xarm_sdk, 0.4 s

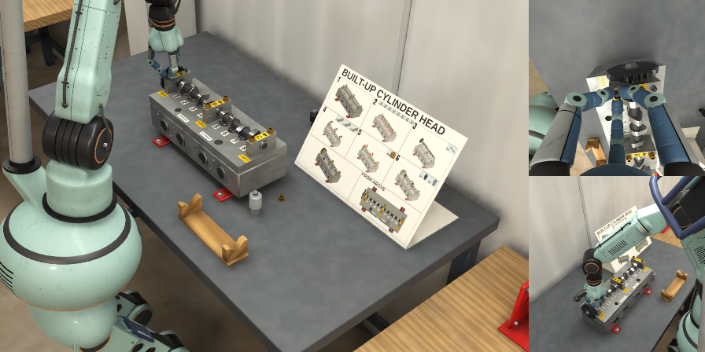R 363 275 1007, 3 5 -100, 78 -63 -1, 8, tips 0 -12 146, 11 5 147, -10 7 147. Base. Camera -476 -1208 1988, 49 61 -62, 79 -62 1
arm.set_servo_cartesian([363.4, 275.0, 1007.1, -179.6, -3.5, 51.2])
arm.set_gripper_position(49)
arm.move_thumb(0.0, -12.2, 146.1)
arm.move_index(11.2, 4.7, 146.7)
arm.move_middle(-9.9, 6.5, 146.5)
base.move(0.0, 0.0, 0.0)

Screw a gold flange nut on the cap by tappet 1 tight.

arm.set_servo_cartesian([362.5, 275.8, 1007.1, -179.4, -3.5, 49.1])
arm.set_gripper_position(59)
arm.move_thumb(0.0, -14.1, 146.6)
arm.move_index(13.3, 6.1, 146.8)
arm.move_middle(-12.0, 8.0, 146.5)
